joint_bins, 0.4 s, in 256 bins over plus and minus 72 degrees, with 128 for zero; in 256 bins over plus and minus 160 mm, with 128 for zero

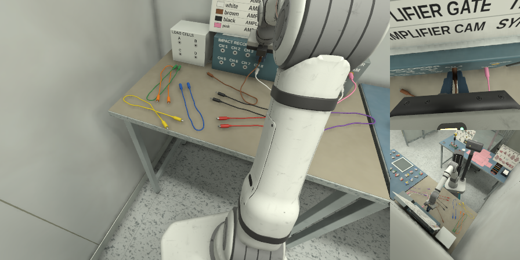R joints 20 17 92 -9 41 18, 640 -242 107, 43 -27 -86, -54 -84 0, 11. Torso joints 307. Base. Head -10 49. Camera 1 136 475, 64 -11 -76, -17 -98 0

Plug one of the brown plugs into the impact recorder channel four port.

128 128 128 128 128 128 50 128 128 128 128 128 128
